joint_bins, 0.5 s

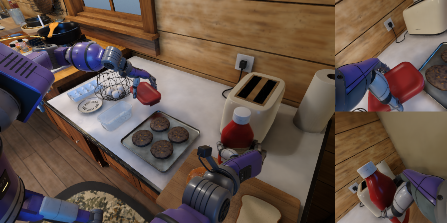R joints 96 33 -75 82 -119 21 -95, 676 17 191, 13 90 -43, 99 -13 2, 69, tips 14 6 125, 20 90 125, 3 90 125, -13 86 121. L joints -22 77 45 123 51 -69 57, 416 447 106, 0 -2 -100, -88 -47 1, 93, tips 15 6 124, 21 -103 125, 4 -102 125, -12 -101 121. Torso joints 430. Camera 484 -301 613, 3 76 -65, 99 -10 -7

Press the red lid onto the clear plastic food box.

128 128 128 128 128 128 128 145 128 128 128 128 128 128 128 128 128 128 128 128 127 128 128 142 150 143 70 208 127 128 129 129 128 128 128 128 128 128 128 128 128
